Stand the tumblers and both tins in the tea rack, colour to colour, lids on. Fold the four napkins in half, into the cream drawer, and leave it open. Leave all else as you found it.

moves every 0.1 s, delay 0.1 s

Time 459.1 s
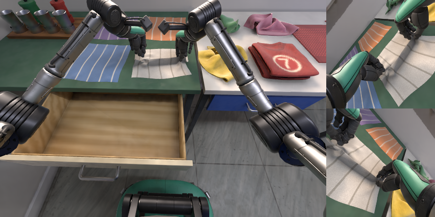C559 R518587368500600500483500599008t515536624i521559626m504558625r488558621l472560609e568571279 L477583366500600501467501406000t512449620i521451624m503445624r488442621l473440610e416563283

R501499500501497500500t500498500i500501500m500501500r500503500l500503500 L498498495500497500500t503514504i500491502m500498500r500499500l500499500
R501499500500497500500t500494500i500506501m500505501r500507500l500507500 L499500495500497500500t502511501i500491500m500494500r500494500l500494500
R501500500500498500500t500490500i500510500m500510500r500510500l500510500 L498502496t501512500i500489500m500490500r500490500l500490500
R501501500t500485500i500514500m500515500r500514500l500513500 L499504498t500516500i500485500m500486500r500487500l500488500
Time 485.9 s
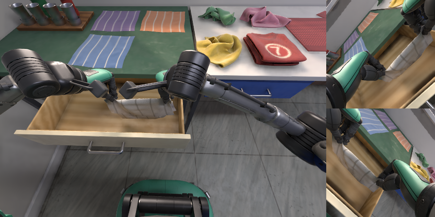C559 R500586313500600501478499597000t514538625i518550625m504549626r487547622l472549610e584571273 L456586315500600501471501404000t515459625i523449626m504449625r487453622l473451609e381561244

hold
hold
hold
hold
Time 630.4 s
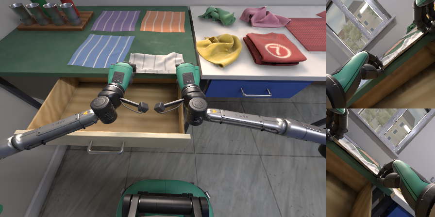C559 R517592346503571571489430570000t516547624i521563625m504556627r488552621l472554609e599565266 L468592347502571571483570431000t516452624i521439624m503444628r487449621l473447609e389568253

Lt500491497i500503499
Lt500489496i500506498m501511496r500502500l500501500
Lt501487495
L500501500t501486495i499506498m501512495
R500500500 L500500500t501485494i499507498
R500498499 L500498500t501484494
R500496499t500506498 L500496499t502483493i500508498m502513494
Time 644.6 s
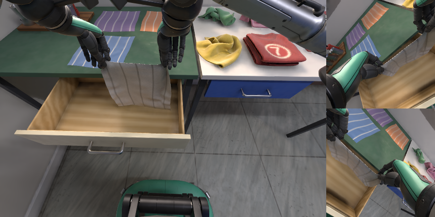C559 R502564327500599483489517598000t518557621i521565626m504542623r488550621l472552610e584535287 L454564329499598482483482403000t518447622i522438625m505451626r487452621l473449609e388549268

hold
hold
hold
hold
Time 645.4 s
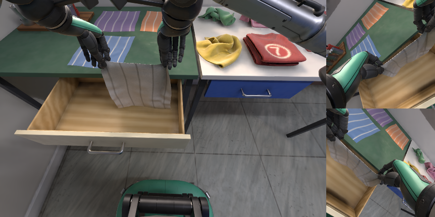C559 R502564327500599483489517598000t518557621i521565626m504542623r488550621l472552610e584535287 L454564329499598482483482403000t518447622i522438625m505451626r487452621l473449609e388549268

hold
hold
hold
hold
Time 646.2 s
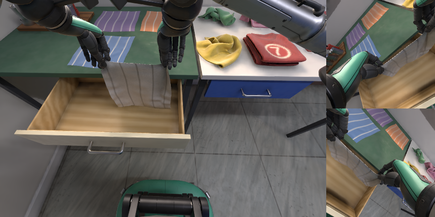C559 R502564327500599483489517598000t518557621i521565626m504542623r488550621l472552610e584535287 L454564329499598482483482403000t518447622i522438625m505451626r487452621l473449609e388549268

hold
hold
hold
hold
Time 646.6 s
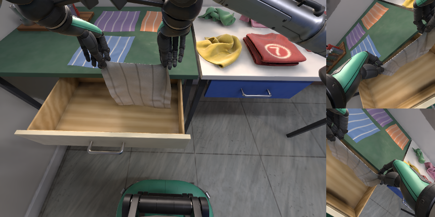C559 R502564327500599483489517598000t518557621i521565626m504542623r488550621l472552610e584535287 L454564329499598482483482403000t518447622i522438625m505451626r487452621l473449609e388549268

hold
hold
hold
hold
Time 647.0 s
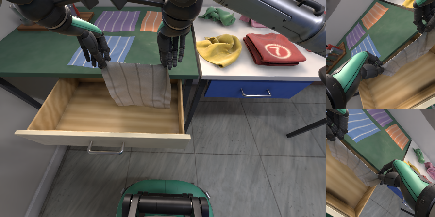C559 R502564327500599483489517598000t518557621i521565626m504542623r488550621l472552610e584535287 L454564329499598482483482403000t518447622i522438625m505451626r487452621l473449609e388549268

hold
hold
hold
R500506492499500500500 L500505492499500500500
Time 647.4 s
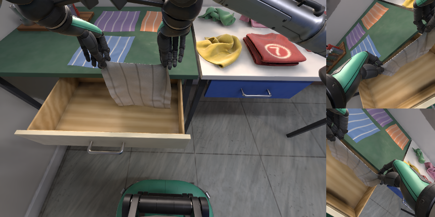C559 R502564327500599483489517598000t518557621i521565626m504542623r488550621l472552610e584535287 L454564329499598482483482403000t518447622i522438625m505451626r487452621l473449609e388549268

R500512484498500500500 L500512484498500500500
R500518478497500500500 L500518478497500500500
R500520477497500500500 L500520478497500500500
R499522477497500500500 L498521478497500500500
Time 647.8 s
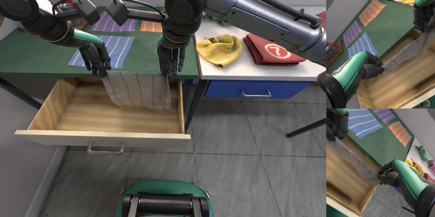C559 R502569321500598480489520598000t518557621i521565626m504542623r488550621l472552610e585538287 L454569322499598480483480404000t518447622i522438626m505451626r487452621l473449609e386549264

R499522478497500500500e505509497 L497522478497500500500
R499522479496500500500e504508497 L498523478497500500500
R499523479496500500500 L500525478497500500500
R498523478497500500500 L500524479497500500500t500483492
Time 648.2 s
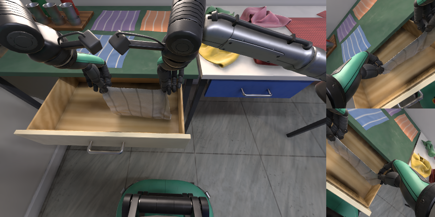C559 R501579311499597475489524596000t518557621i521565626m504542623r488550621l472552610e587543285 L453579312499597476483476404000t518447622i522438626m505451626r487452621l473449609e380549255

R497523478497500500500 L500523478497500500500
R498522479497500500500 L500521479497500500500
R499522480497500500500 L500521480497500500500
R499522482497500500500 L500520482497500500500
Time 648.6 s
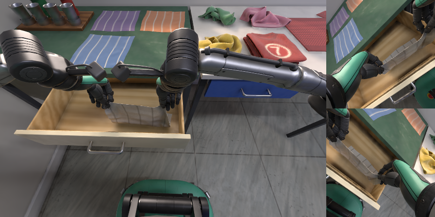C559 R500587303499596472489528596000t517557621i521565626m504542623r488550621l472552610e588547284 L453587305499596472483472405000t518447623i522438626m505451626r487452621l473449609e378547250

R499520484 L500517484497500500500
R500515489498500500500 L499513488
R501509492 L500508491499500500500
R500504496 L500504495
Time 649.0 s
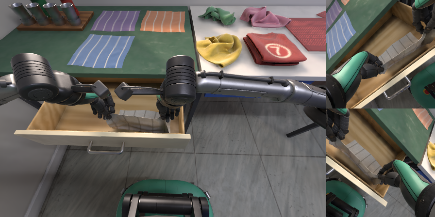C559 R500595297499595469490531595000t517557621i521565626m504542623r488550621l472552610e588551282 L453594299499595469483469406000t518446623i522438626m505451626r487452621l473449609e376546246

hold
hold
hold
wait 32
R501501504 L500502505
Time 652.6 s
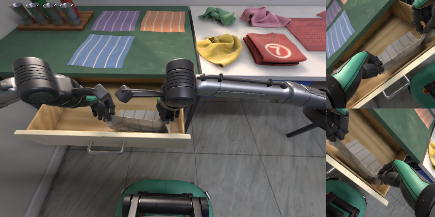C559 R500595297499595469490531595000t517557621i521565626m504542623r488550621l472552610e588552281 L453594298499595469483469406000t518446623i522438626m505451626r487452621l473449609e376545245

R502503508 L499504510499500500500
R502506513499500500500 L500506515
R502508516e501498500 L501507518498500500500
R501509518498500500500 L501509520
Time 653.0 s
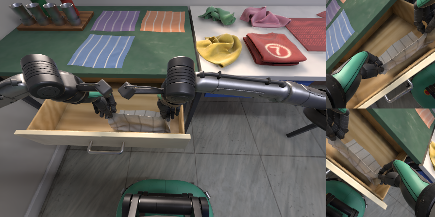C559 R501597300499595468489531594000t517557621i521565626m504542623r488550621l472552610e589552281 L453596302499595468483468407000t518446623i522438626m505451626r487452621l473449609e377548247

R500509518 L501509520499500500500e509511513
R500510516498500501500 L501510519e508509512
R501511515 L500511519499500500500
R501512515 L500512518
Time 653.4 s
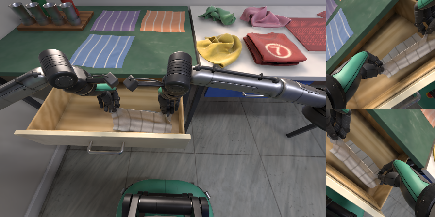C559 R501601307499594466489534593000t517557621i521565626m504542623r488550621l472552610e588552282 L453600310499594466483466407000t518446623i522438626m505451626r487452621l473449609e381553252

R500512514 L500513517
R500513514 L500514515
R500514514 L501516514
R500516513 L501516514
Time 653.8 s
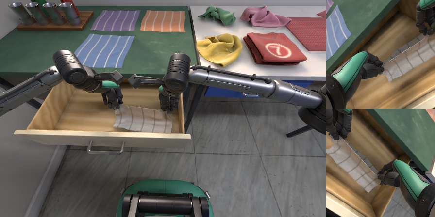C559 R501606313499594466489534593000t517557621i521565626m504542623r488550621l472552610e587554281 L453606317499594465483465408000t518446622i522438626m505451626r487452621l473449609e384557256

R500517512 L501516514
R501517511 L500516513
R501518510 L501517511
R501518509 L501518509
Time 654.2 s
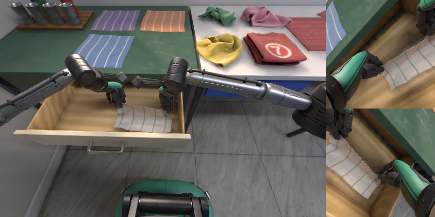C559 R501613318499594466489534593000t517557621i521565626m504542623r488550621l472552610e585556281 L454612322499594465483465408000t518446622i522438626m505451626r487452621l473449609e387561258

R501518508e496503500 L501517508
R501514506 L501513506
R501508504 L500508504
R501504501 L500504501
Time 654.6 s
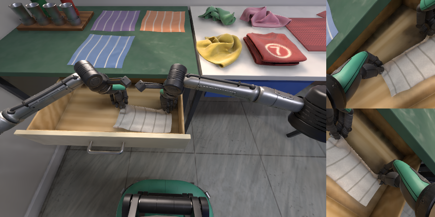C559 R501620321499594466489534593000t517557621i521565626m504542623r488550621l472552610e584558281 L454619326499594465483465408000t518446622i522438626m505451626r487452621l473449609e390564259

hold
hold
R500499500
hold
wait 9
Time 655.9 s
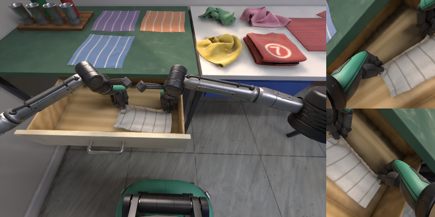C559 R502620321498594466489534594000t517557621i521565626m504542623r488550621l472552610e584558281 L454619326499594465483466408000t518446622i522438626m505451626r487452621l473449609e390564259

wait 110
R500502501 L500502501
R500504502 L500504502
R500505503500501499500 L500505503
R500504503 L499505503500501501500
R500504502 L499505503
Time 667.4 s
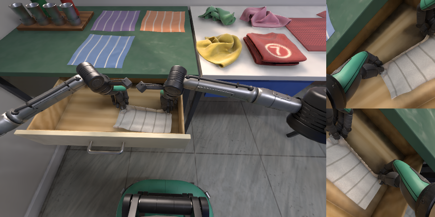C559 R501621322499594466490534594000t517557621i521565626m504542623r488550621l472552610e584559281 L454621326499594465483466408000t518446622i522438626m505451626r487452621l473449609e390565260

R501503502 L499504502
R501502501
hold
hold
